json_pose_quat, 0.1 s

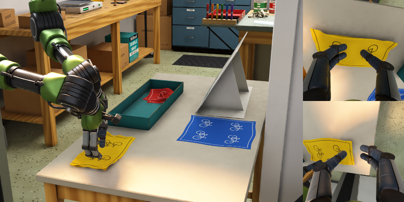R 489 -139 86, -1 21 -98, 4 -98 -21, 32, tips 0 -25 145, 12 24 146, -12 24 147. L 411 1 51, 0 -1 -100, -4 100 -1, 32, tips 0 25 145, 12 -24 147, -12 -24 147. Base. Camera 1006 -1127 621, -32 89 -34, 94 33 -1
{"right": {"position": [0.489, -0.139, 0.086], "rotation": [0.103, -0.994, -0.021, 0.004], "gripper": 0.032, "thumb": [0.000, -0.025, 0.145], "index": [0.012, 0.024, 0.146], "middle": [-0.012, 0.024, 0.147]}, "left": {"position": [0.411, 0.001, 0.051], "rotation": [0.001, -0.022, 1.000, -0.006], "gripper": 0.032, "thumb": [0.000, 0.025, 0.145], "index": [0.012, -0.024, 0.147], "middle": [-0.012, -0.024, 0.147]}, "base": [0.000, 0.000, 0.000]}

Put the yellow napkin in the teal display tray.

{"right": {"gripper": 0.033, "thumb": [0.000, -0.026, 0.145]}, "left": {"position": [0.411, 0.001, 0.050], "rotation": [0.000, -0.022, 1.000, -0.006]}}
